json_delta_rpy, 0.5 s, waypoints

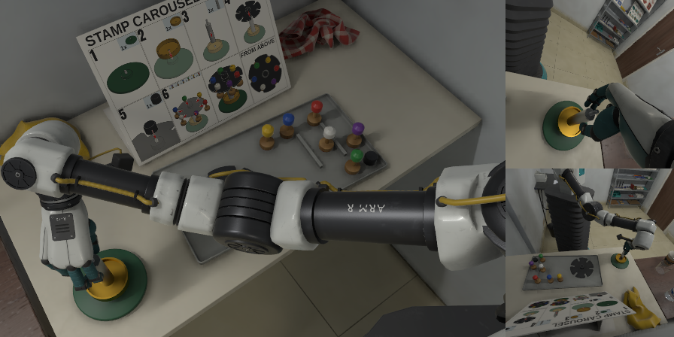R 547 -286 124, 0 0 -100, -11 99 0, 33, tips 15 23 124, 24 71 126, 6 71 126, -10 40 66, -22 39 60. Base. Camera 294 -8 885, -3 -52 -85, -100 2 2

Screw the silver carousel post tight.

{"arm": {"position": {"x": -0.5, "y": -0.5, "z": -0.8}, "rotation": {"roll": 0.2, "pitch": 0.1, "yaw": -5.8}, "grip": 0.05, "thumb": {"thumb_x": 0.7, "thumb_y": 17.7, "thumb_z": -3.3}, "index": {"index_x": -1.5, "index_y": -13.6, "index_z": -2.3}, "middle": {"middle_x": -0.6, "middle_y": -13.7, "middle_z": -2.9}, "ring": {"ring_x": 0.0, "ring_y": 0.0, "ring_z": -3.0}, "little": {"little_x": 1.0, "little_y": 0.0, "little_z": -3.0}}, "base": {"forward": 0.0, "left": -0.1, "turn_left": 0.0}}
